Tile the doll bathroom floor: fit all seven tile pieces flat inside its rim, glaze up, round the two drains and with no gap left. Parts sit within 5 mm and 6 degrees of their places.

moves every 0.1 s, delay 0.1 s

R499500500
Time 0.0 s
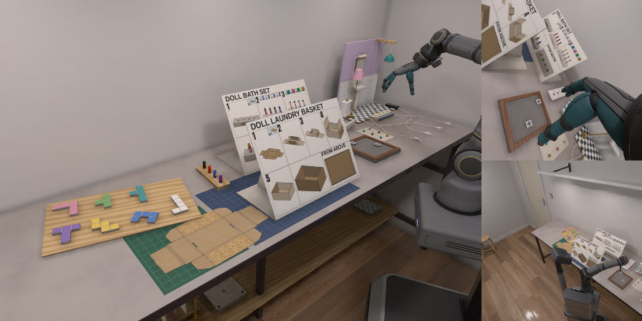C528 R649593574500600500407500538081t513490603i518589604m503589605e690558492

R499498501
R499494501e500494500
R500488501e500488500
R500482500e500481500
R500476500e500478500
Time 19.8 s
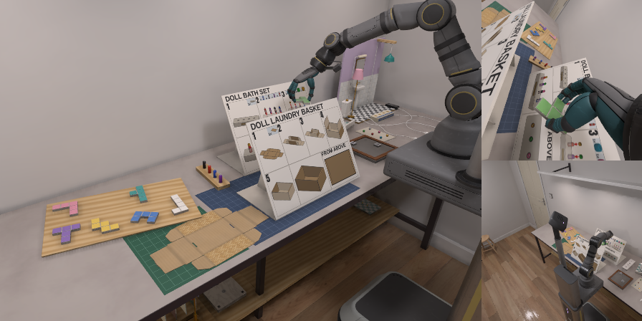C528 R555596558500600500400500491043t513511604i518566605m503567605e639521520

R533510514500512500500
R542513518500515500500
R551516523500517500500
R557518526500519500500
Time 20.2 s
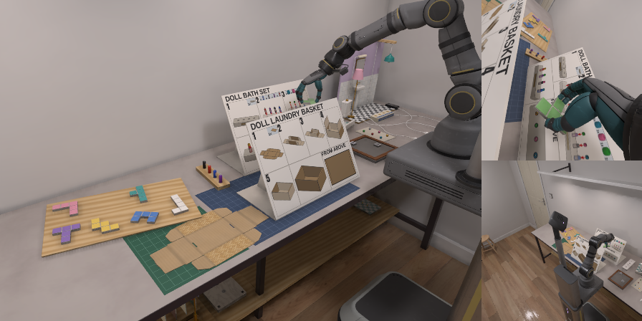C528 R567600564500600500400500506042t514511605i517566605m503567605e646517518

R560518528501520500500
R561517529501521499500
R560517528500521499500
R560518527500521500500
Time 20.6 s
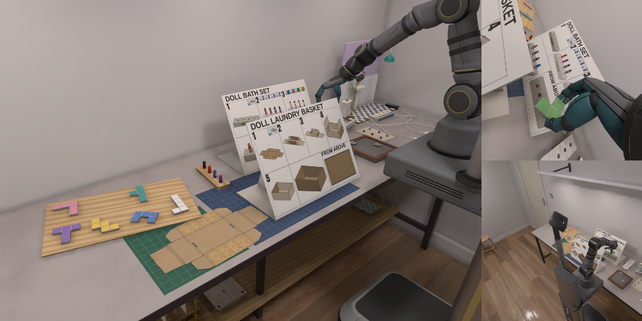C528 R588607574500600501405499531042t514511605i517566605m503566605e653515517

R560520526500521500500t500513498
R558521526501521500500
R553525523500520500500
R547528520500519500500
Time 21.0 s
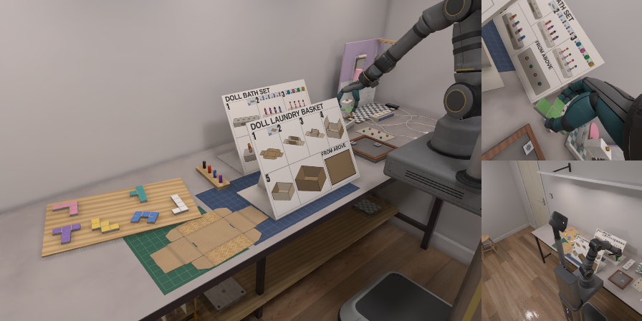C528 R610614583499600501417499555042t514511605i517566605m503566605e658515520

R538533516500517500500
R529536512501516500500e504512524
R519539508500514499500
R511539504500513499500
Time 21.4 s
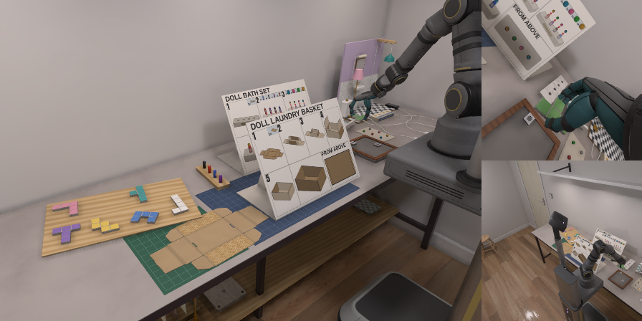C528 R623626589499600501430498572042t514511605i517566605m503566605e659519528

R506536503500511499500t499513498m501495499
R504533503501508500500
R503528503501505500500
R502524502e476516511
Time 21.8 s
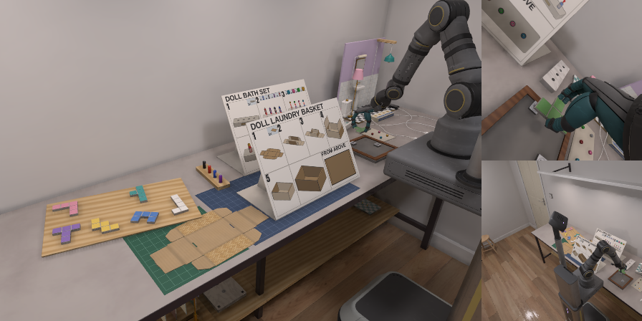C528 R625640590499600501440499580042t513511605i517566605m504566605e651525535

R501516501e479512506
R500510500
R500505500
R500503500e492503500
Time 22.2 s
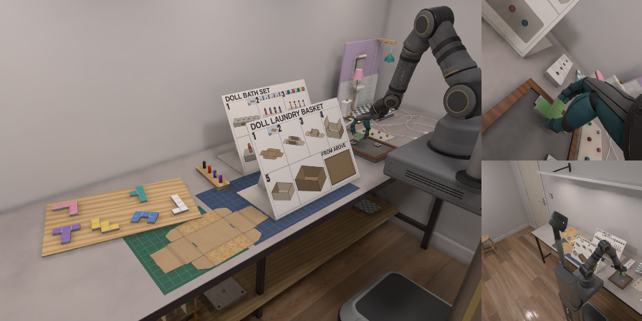C528 R626646590500600502441499581042t512511605i517566605m504566605e646529537

Re494502499
hold
hold
hold
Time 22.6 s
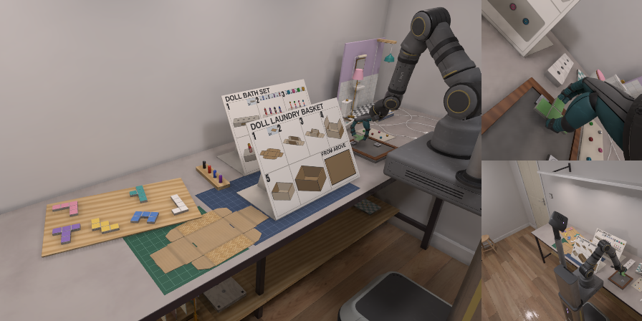C528 R625646590500600502441498581042t512511605i517566605m504566605e644529537

R501501500500501499500
R502502498500502498500
R503503497499502497500
R502504498e491503499
R501506499t502513498i500492499e491505500
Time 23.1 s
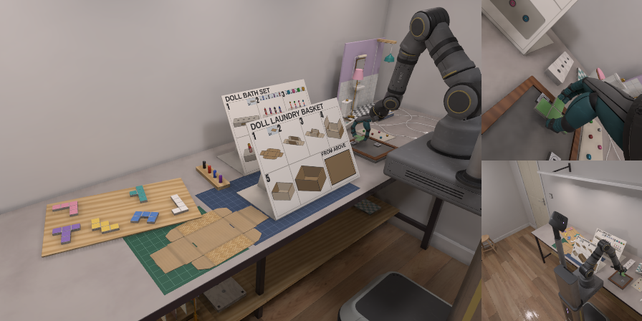C528 R626647589502600501442500582042t512511605i517566605m504566605e642530536

R501507500e491506502
R501507500e493506502
R501506501e493506502
R500506501e493507502
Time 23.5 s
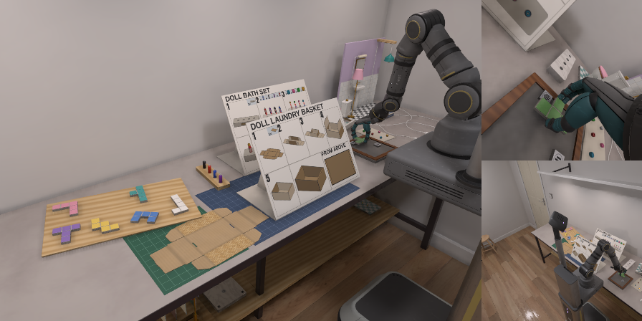C528 R627650589503600501442501582042t513511604i518566605m504566605e639532537

R499504501e493505501
R498503500t500512499i500493499m499496499e492504500
R497501500t500505500i500497500m500498500e494503499
Rt500499500i500501500m501500500
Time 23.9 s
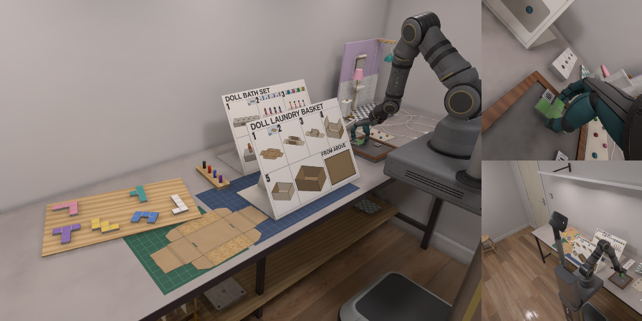C528 R626651589503600501442501582042t513511605i518566605m504566605e637533537

Rt500499500m501501500
Rt500499500i500502500m500502500
Rt500498500i500502500m500503500
Rt500496500i500504500m500504500
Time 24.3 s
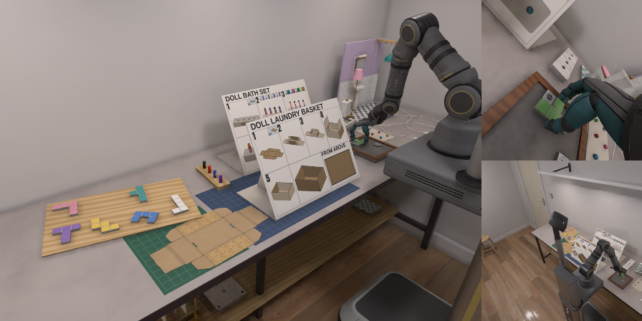C528 R626651589503600501442501582046t513509605i518568606m504568605e637533537

Ri500505500m500505500
Rm499503500
Rm499502500
hold
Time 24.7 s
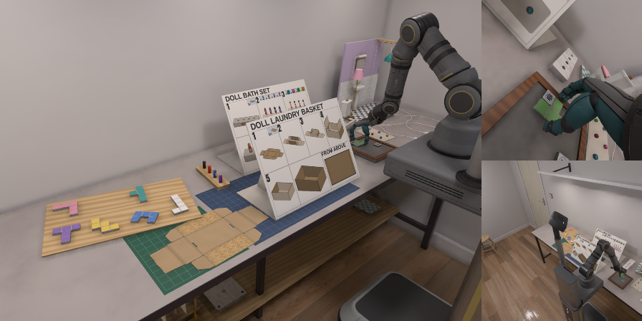C528 R626651589503600501442501582055t513506605i518573606m504573605e637533537

hold
R500496499505499506500
R501492498510499510500
R509492502509500509500
R516495508
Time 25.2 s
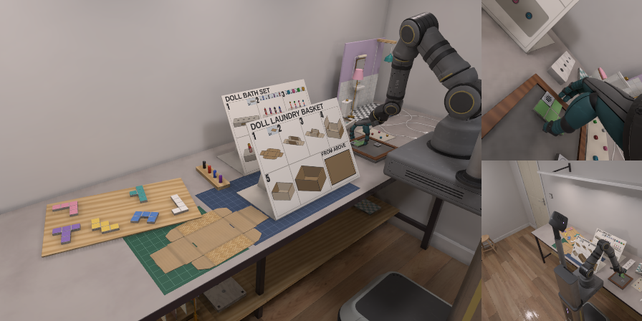C528 R626649589495600508442491581055t513505605i518573606m503573605e636534537

R518499511
R514501510
R508505506
R502507504
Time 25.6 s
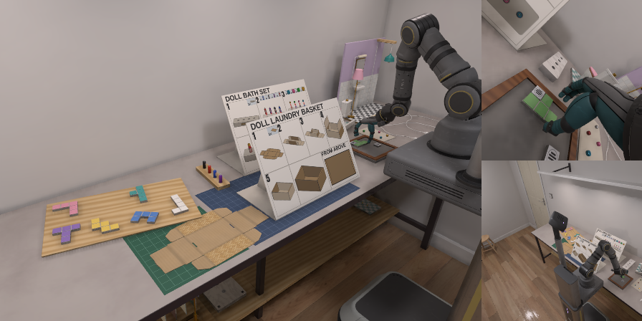C528 R631649593493599510443488581055t513505605i518573606m503573605e639535539

R497506505
R495503507
R496500506
hold
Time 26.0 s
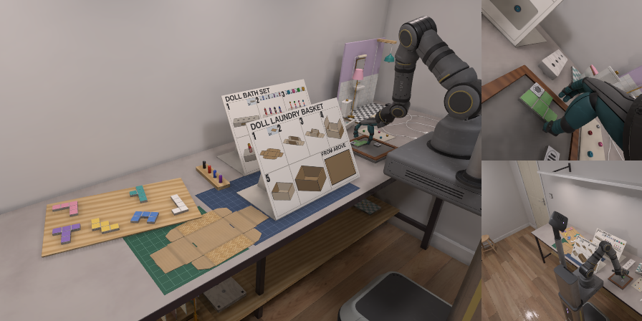C528 R630651594493599510443488581055t513505605i518573606m503573605e638537541

R500495500
R501491499t500501500
R500489499
R500488500t500498500i500503500m500503500
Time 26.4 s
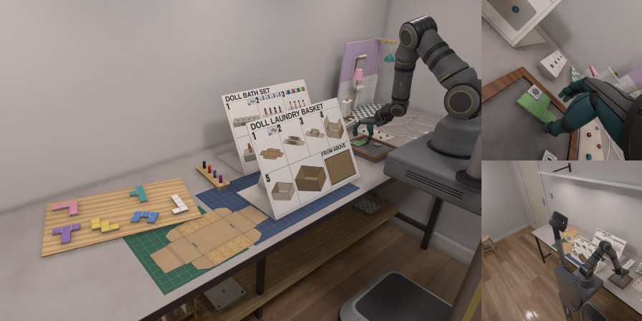C528 R630649595493599510443487581056t513505605i518573606m503573605e639535539

R500483500500498500500
R500477500500496500500m500502500
R500470500500492499500
R500465500499488498500
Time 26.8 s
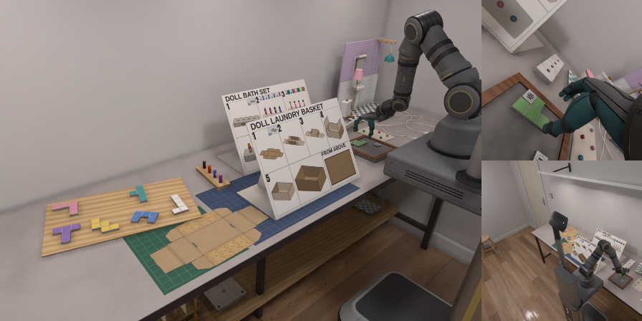C528 R630642594492599510440487579060t513503605i518575606m503575605e642529535

R500460501499485497500
R500458502498483497500
R501456502498482497500
R502456501498481497500
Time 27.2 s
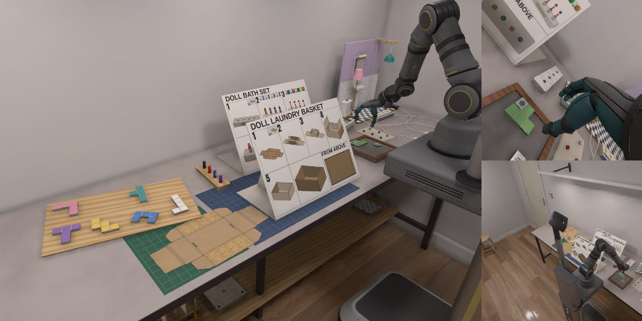C528 R630628595494600508426490566060t513503605i518576606m503575605e649521528

R502456500498481497500
R501456500497481497500
R500457500497481497500
R500458500496481497500
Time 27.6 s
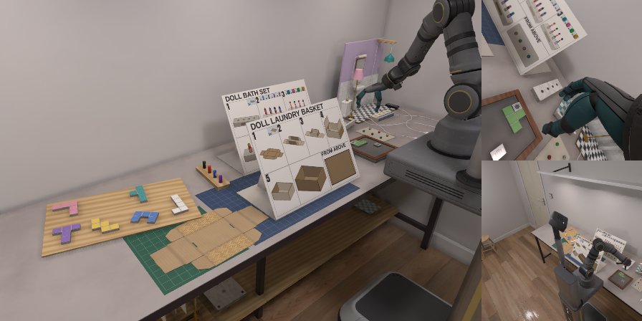C528 R631612595496600504412495547060t513503605i518576606m503575605e653517522

R500461500497483497500
R500466501497486498500
R499478501498491499500
hold
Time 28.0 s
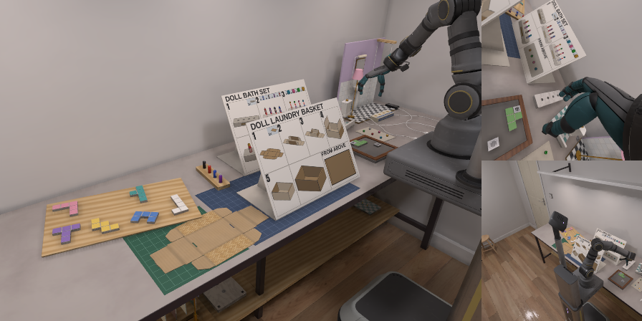C528 R631598595499600501404499529060t513503605i518576606m503575605e654516521

hold
hold
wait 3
R500501500
hold
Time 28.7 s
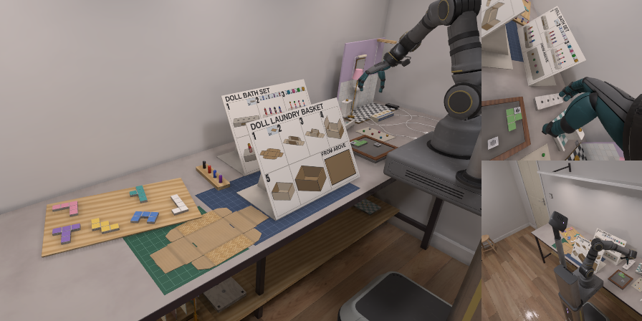C528 R631597595499600500404499527060t513503605i518576606m503575605e654516521

hold
hold
hold
B501504500
B503511500
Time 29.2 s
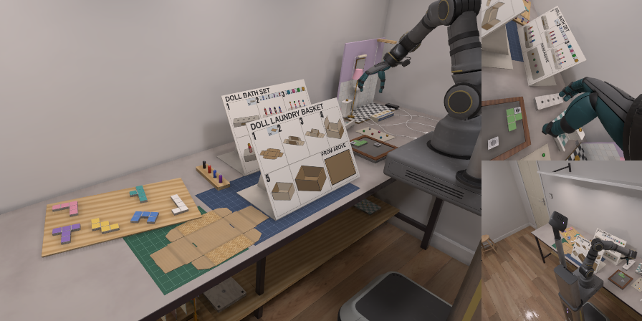C528 R631597595499600500404499527060t513503605i518576606m503575605e653516521

B505519500
B507527500
B509535500
B510541500
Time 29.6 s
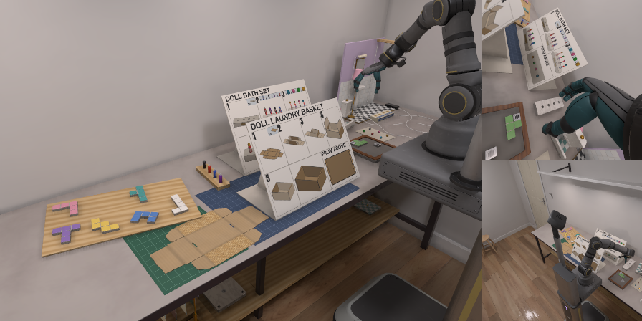C528 R624597592499600500404499527060t513503605i518576606m503575605e646516518

B512547499
B514553499
B515558500
B516562500
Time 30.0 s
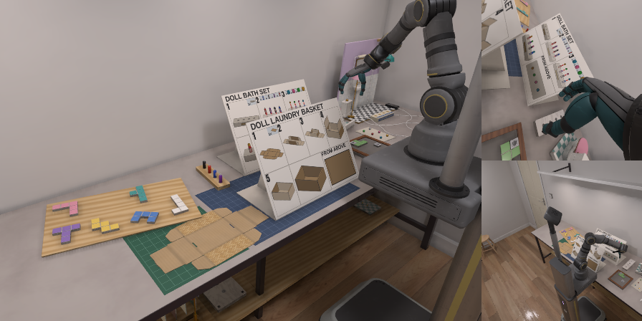C528 R602597582499600500404499527060t513503605i518576606m503575605e622516506

B517566499
B517568499
B517569500
B518569500
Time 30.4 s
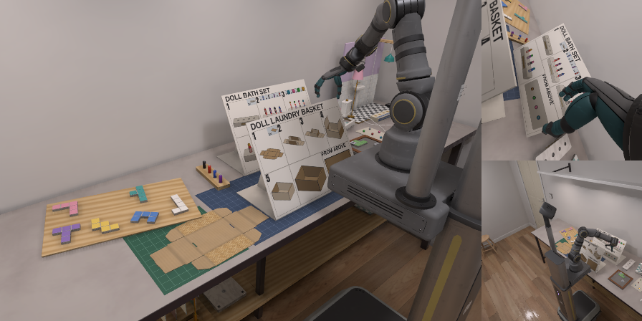C528 R575597569499600500404499527060t513503605i518576606m503575605e595516493

B518568499
B517566499
B516564500
B515561500
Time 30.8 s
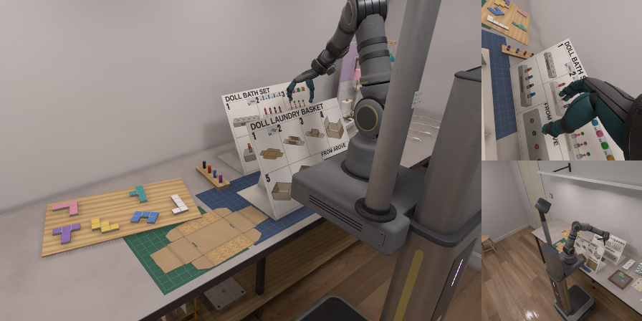C528 R548597556499600500404499527060t513503605i518576606m503575605e568516481

R500500501 B515557499
B513551499
B512545500
B510539500
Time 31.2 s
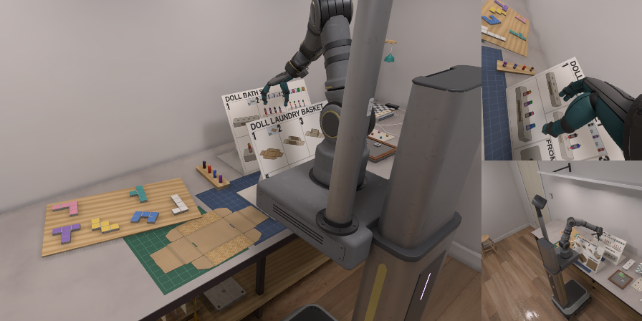C528 R526597546499600500404499527060t513503605i518576606m503575605e546516471

B508532500
B506524500
B504516500
B502508500
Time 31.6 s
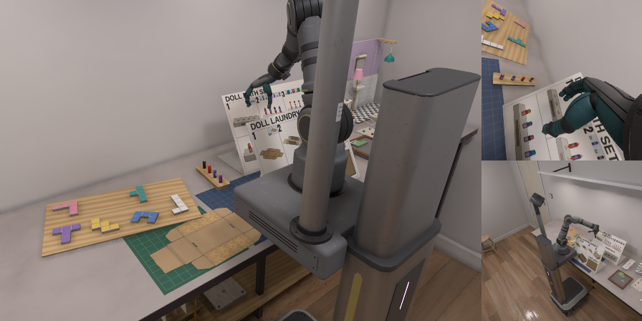C528 R514597541499600500404499527060t513503605i518576606m503575605e536516467

hold
hold
hold
hold
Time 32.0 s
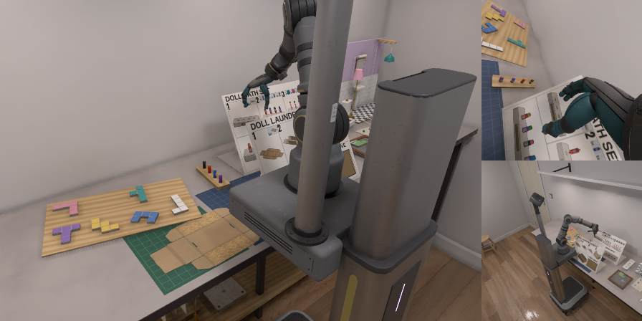C528 R513597540499600500404499527060t513503605i518576606m503575605e535516466

R490502494500498500500
R479505488500496500500
R464509481500494500500
R454511477500492500500
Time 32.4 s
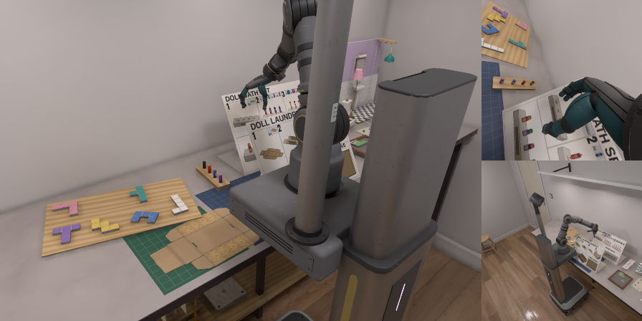C528 R508598538499600500403499524060t513503605i518576606m503575605e535516465

R445514472500490500500
R440515468500489500500
R437515465500489500500
R436515465500489500500
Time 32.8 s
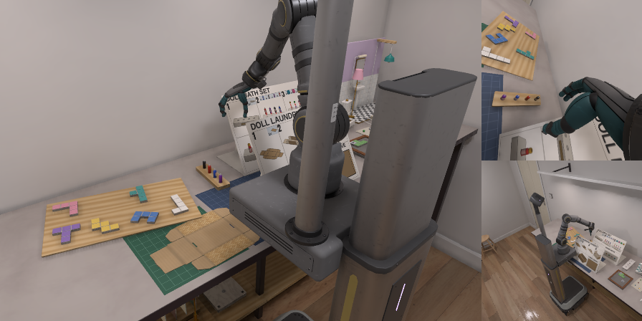C528 R488603527500600500401500512060t513503605i518576606m503575605e531516462

R436514466500489500500
R436514467500489500500
R436515467500489501500
R436516466500488501500e470514501
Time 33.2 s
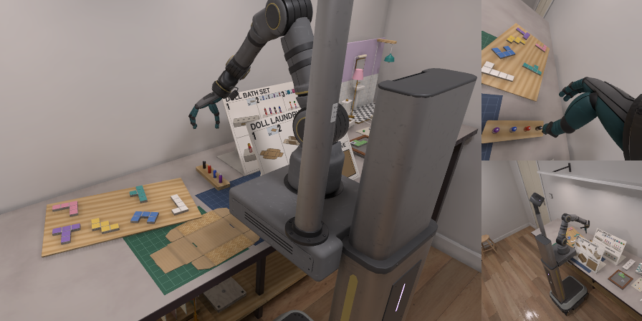C528 R465609514500600500400500498060t513503605i518576606m503575605e523518463

R435516466500488501500
R433516466500488501500
R433517466500489501500
R434519467501489501500
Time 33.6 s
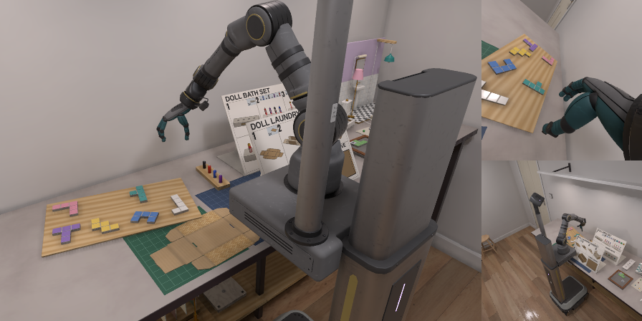C528 R441615501500600500401500483060t513503605i518576606m503575605e510526463

R440529469501489500500
R449542473500489500500
R466557482500489501500e467547510
R481565490500489501500
